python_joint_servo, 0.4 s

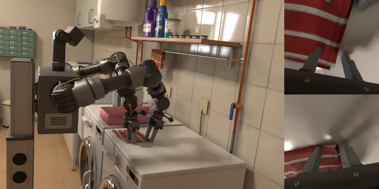R joints 112 2 -130 80 -57 42 -18, 533 -87 868, -26 2 -97, 10 -99 -5, 47. L joints 115 -21 -114 93 -62 17 29, 427 -97 865, 11 6 -99, 10 -99 -5, 47. Torso joints 636. Base. Camera -46 -1429 1375, 35 92 -18, 94 -34 8
right.servo_j([1.947, 0.041, -2.260, 1.404, -0.994, 0.738, -0.320])
right.gripper.move(0.047)
left.servo_j([2.006, -0.359, -1.989, 1.630, -1.081, 0.293, 0.509])
left.gripper.move(0.047)
torso.move(0.636)
base.move(0.000, 0.000, 0.000)

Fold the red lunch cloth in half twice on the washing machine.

right.servo_j([1.941, 0.044, -2.252, 1.409, -0.988, 0.729, -0.314])
right.gripper.move(0.038)
left.servo_j([2.005, -0.358, -1.992, 1.637, -1.085, 0.289, 0.510])
left.gripper.move(0.036)
